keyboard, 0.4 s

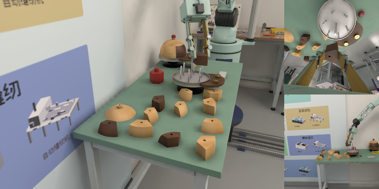R 260 296 1055, 9 87 -48, 98 2 21, 52. Base. Camera 512, -1 43 90, 100 2 0

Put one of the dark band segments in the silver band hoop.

> d35 r8 w73 e5 x10
